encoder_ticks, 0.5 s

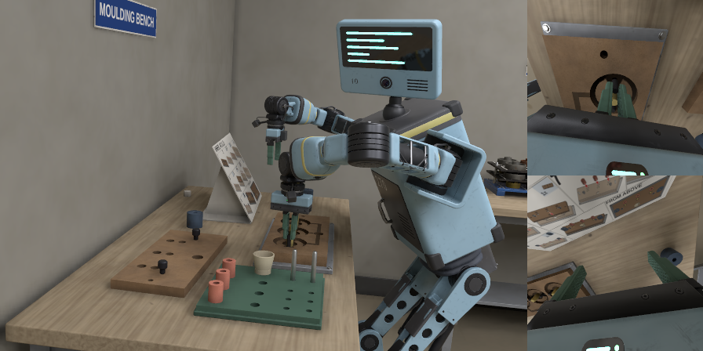R joints 139 76 -98 112 -79 101 -121, 421 -409 171, -1 1 -100, -37 -93 0, 110. L joints 135 38 -116 114 -82 71 -43, 452 168 50, 0 0 -100, 91 -42 0, 10. Torso joints 409. Base. Camera 742 1669 519, -13 -97 -19, -99 12 6
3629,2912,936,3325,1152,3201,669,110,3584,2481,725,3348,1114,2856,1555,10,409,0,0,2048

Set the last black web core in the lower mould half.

3629,2912,936,3325,1152,3201,669,110,3569,2479,719,3347,1097,2844,1559,0,409,0,0,2048
